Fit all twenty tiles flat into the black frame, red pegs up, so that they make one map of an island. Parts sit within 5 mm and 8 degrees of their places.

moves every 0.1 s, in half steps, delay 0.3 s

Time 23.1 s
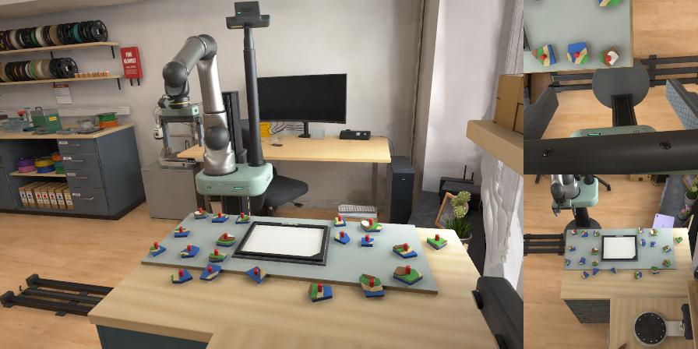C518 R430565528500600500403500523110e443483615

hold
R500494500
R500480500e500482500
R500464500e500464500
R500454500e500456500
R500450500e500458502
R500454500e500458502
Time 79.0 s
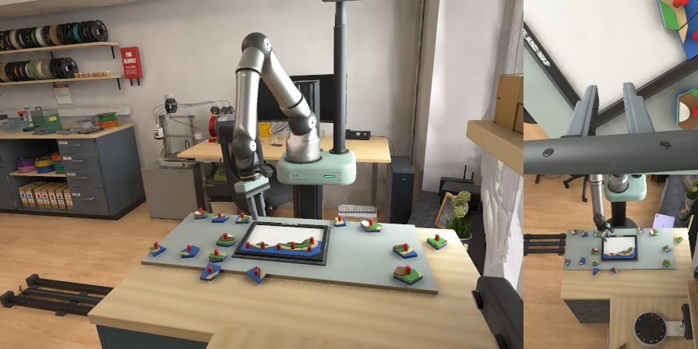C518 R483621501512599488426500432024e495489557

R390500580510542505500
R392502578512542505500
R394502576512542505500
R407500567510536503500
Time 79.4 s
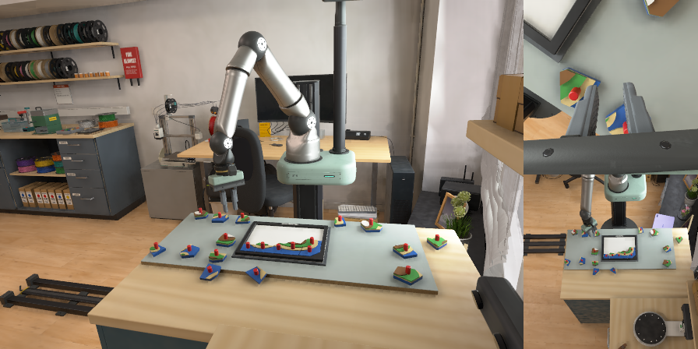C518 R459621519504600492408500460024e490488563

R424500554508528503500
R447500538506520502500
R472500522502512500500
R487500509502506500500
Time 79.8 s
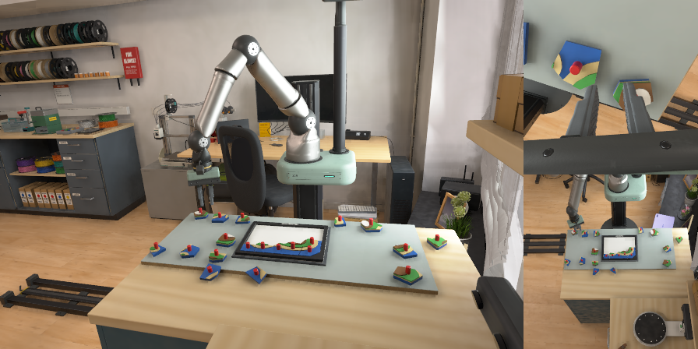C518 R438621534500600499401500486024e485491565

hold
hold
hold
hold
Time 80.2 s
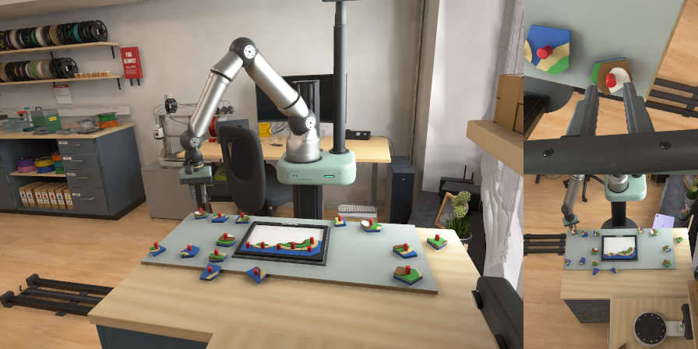C518 R434621536500600500400500492024e483492565

R500508500
R500518502
R500528500
R500532500
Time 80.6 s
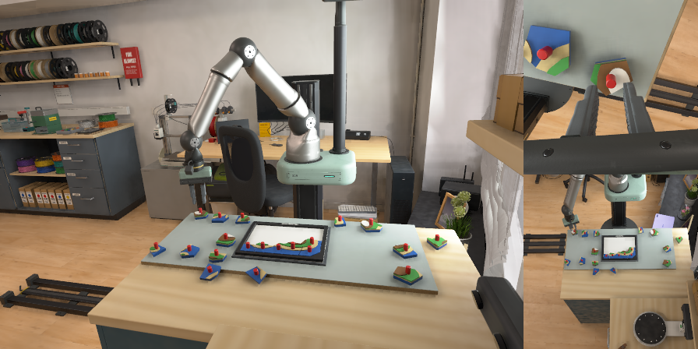C518 R434622536500600500400500492024e483492565

R500528500
R500518500
R500510500
R500506500
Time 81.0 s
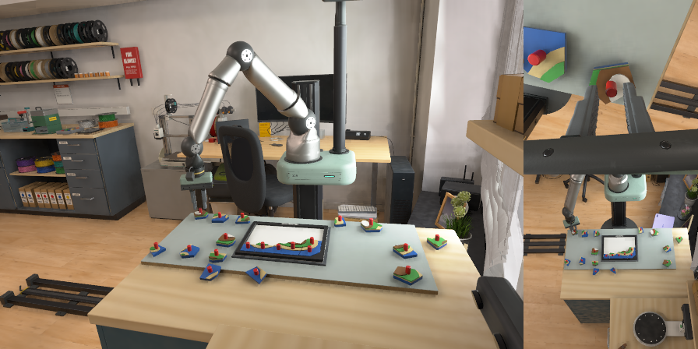C518 R434628537500600500400500492024e480496563

hold
hold
R500500500500500500476
hold
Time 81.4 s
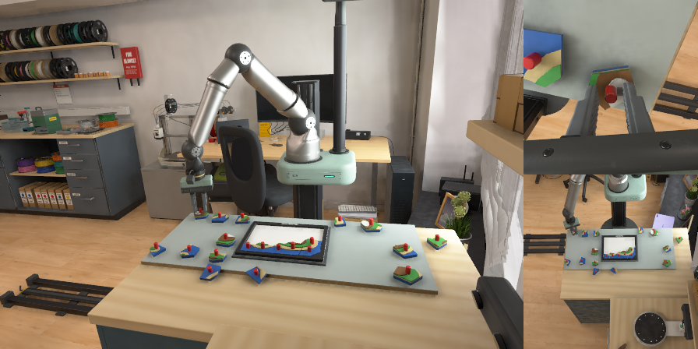C518 R434629537500600500400500492024e479497563

hold
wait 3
R500488500
R502474500
R506458496500498500500
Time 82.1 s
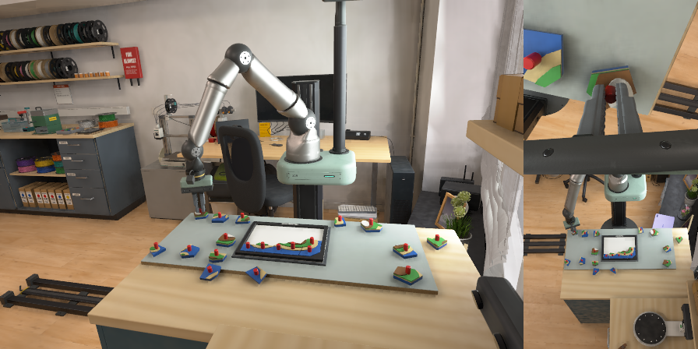C518 R434629537500600500400500492010e479497563

R513452489500496500500
R532458476500492500500
R553468462500486500500
R574482446500480500500
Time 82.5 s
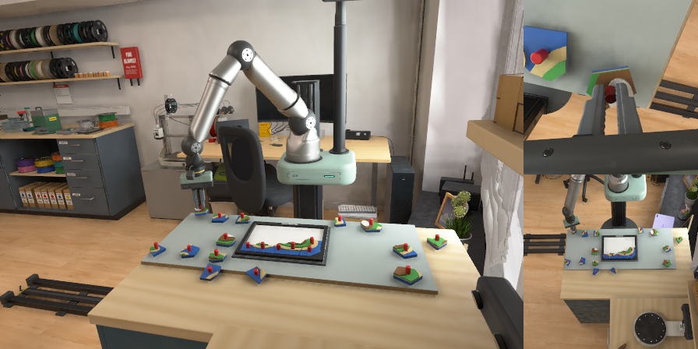C518 R435623536500600500400500491010e484492565

R591496433500476500500
R602500426500474500500
R606500424500474498500
R606500424500474498500
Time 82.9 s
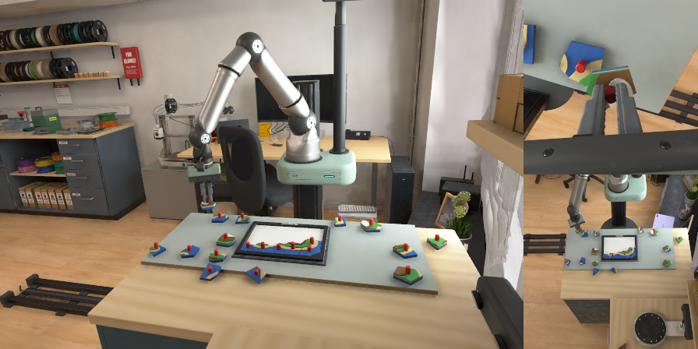C518 R448617526500600500402500479010e493487561

R604500424500472500500
R606500422500472500500
R608500422500472500500
R606500422500472500500
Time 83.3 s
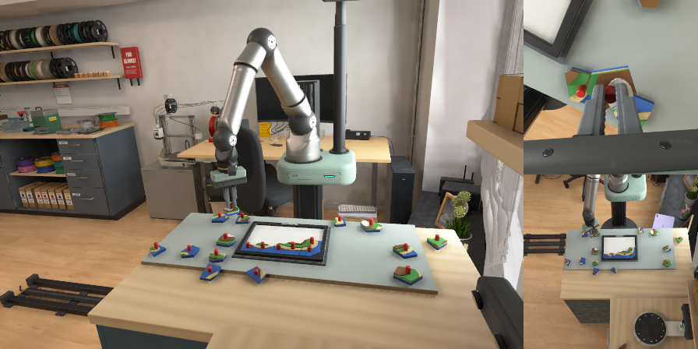C518 R472617510500600500408500460010e503486554

R604500424500474500500
R602504426500474500500
R598510429498474498500
R583516440498478498500
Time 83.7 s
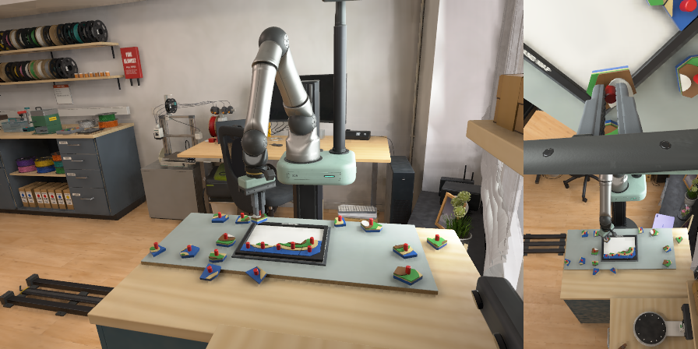C518 R495617493499600501419500441010e514488545

R564518455500484500500
R538516471500490500500
R519512485
R506506494
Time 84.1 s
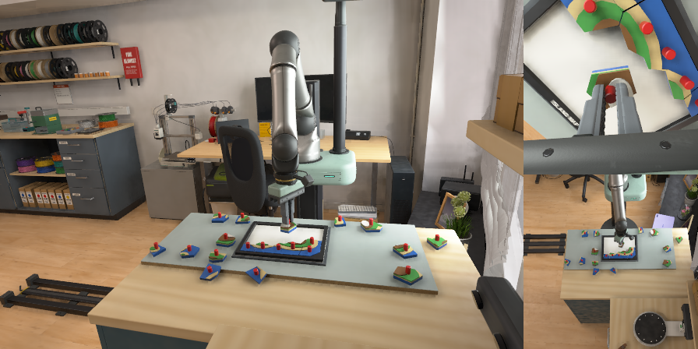C518 R515620479500600500431500428010e520493537

hold
hold
hold
hold
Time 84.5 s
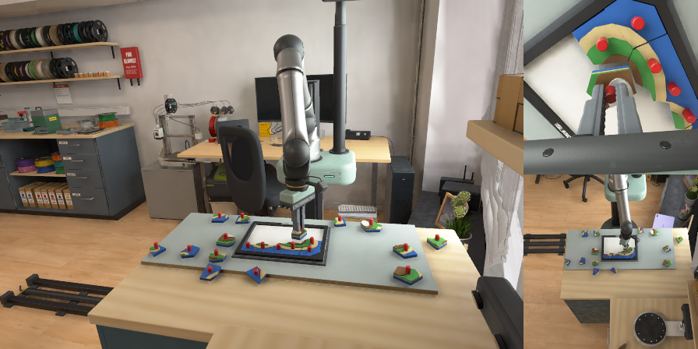C518 R519622476500600500433500426010e521495535

R500502500
R498506500
R498510500
R500512500
R500512500
R500514500
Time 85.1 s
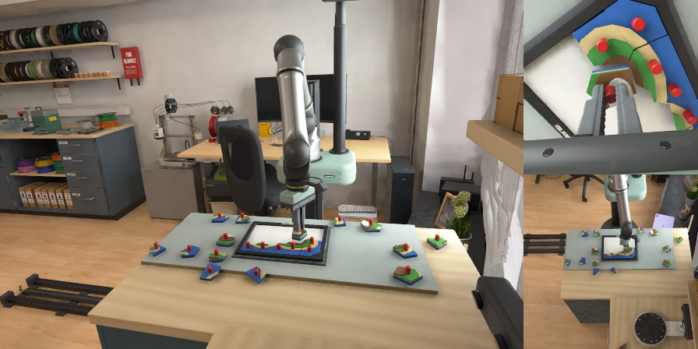C518 R519623476500600500433500426010e521495534

R500514500
R500514500
R500510500
R500508498
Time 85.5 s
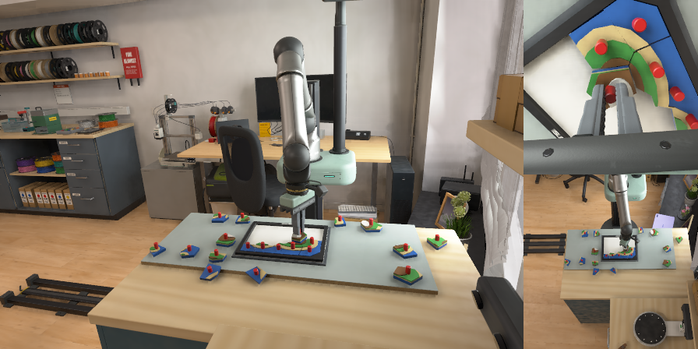C518 R519626476500600500433500426010e521497533

hold
R500502498
hold
hold
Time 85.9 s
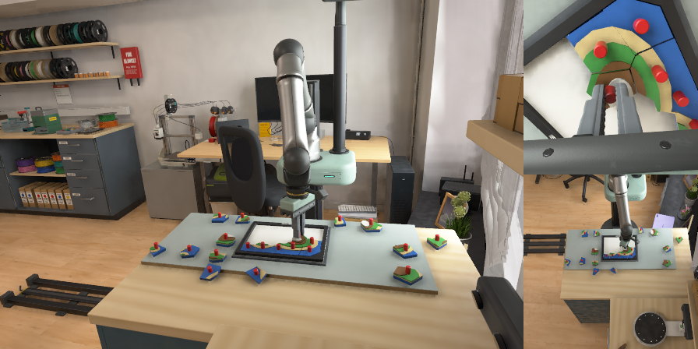C518 R519628476500600500433500426010e521498532

R500500500500500500515
R500500500500500500514
hold
hold
hold
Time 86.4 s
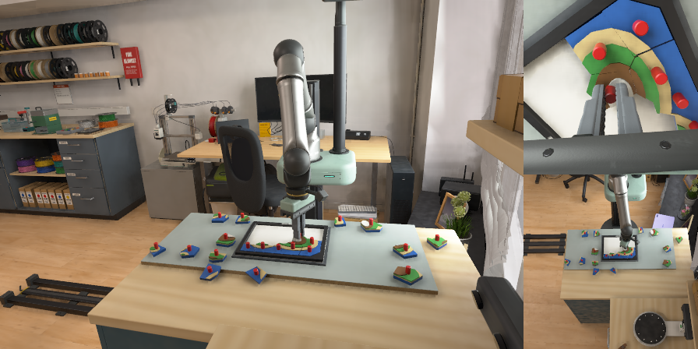C518 R519628476500600500433500426025e521498531

R500494502
R500488502
R500480500
R496474500
R480476502e499486514
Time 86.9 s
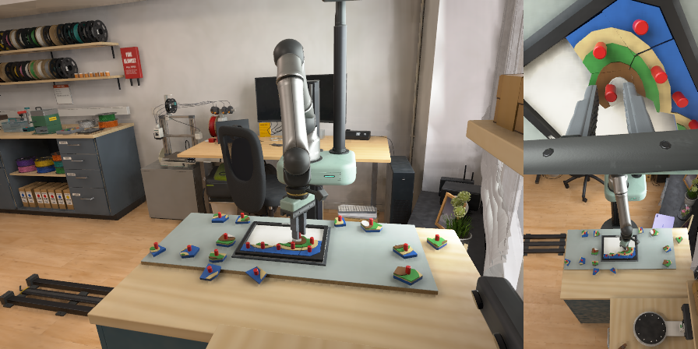C518 R519627476500600500433500426024e521497532

R459484507
R429492511
R402498519
R380500523500502500500
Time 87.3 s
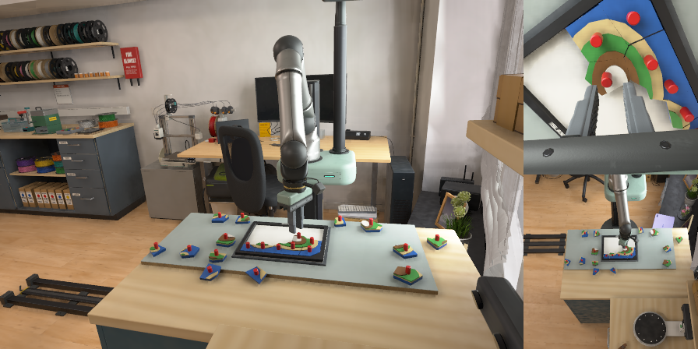C518 R515622476500600500433500426024e520495535

R370500522
R366500524
R372500522
R394500520
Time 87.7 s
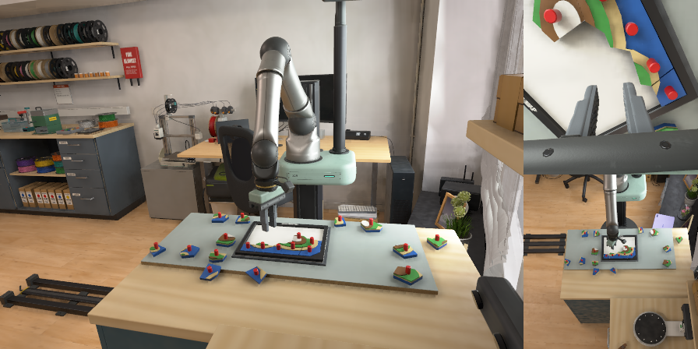C518 R490621480500600500432500426024e507496539

R419500514
R451500510500502500500
R474500504
hold
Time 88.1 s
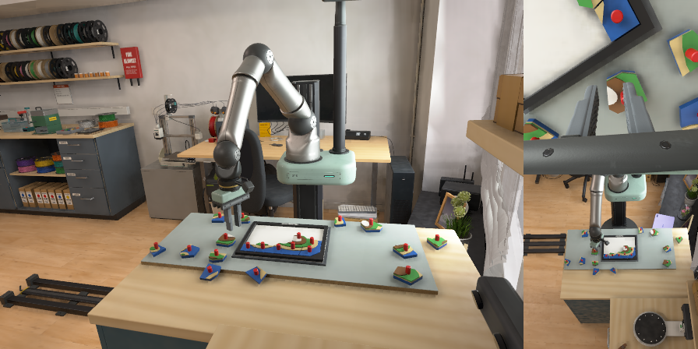C518 R466622485500600500432501426024e494500543

R498500500
hold
hold
R500510500
